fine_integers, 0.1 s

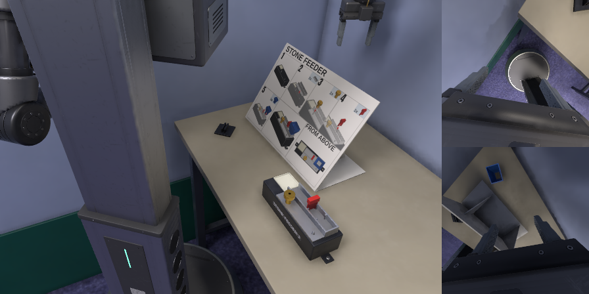R 501 -476 315, 0 -1 -100, 27 -96 1, 76. L 210 140 126, 18 -8 -98, -43 -90 0, 110. Base. Camera -590 -364 739, 74 21 -64, 27 -96 0
50144,-47566,31528,31071,4211,-5,7626,20978,13977,12603,30089,-6865,2977,11000,0,0,0

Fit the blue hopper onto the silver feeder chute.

52517,-45924,28111,31066,4211,-11,7626,21018,13976,12595,30086,-6866,2970,11000,-5,0,5
